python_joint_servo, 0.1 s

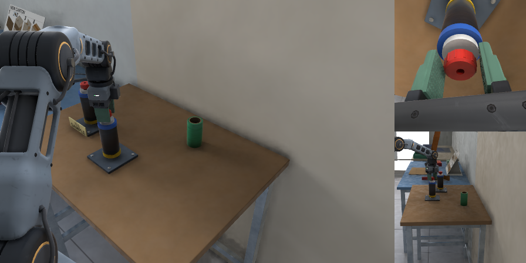R joints -31 47 68 0 66 -87, 550 299 173, 0 0 -100, 88 48 0, 43. Torso joints 532. Base. Camera -12 -326 662, 72 39 -57, 49 -87 3
arm.servo_j([-0.546, 0.813, 1.179, 0.004, 1.151, -1.526])
arm.gripper.move(0.043)
torso.move(0.532)
base.move(0.000, 0.000, 0.000)

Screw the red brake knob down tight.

arm.servo_j([-0.547, 0.812, 1.182, 0.002, 1.146, -2.055])
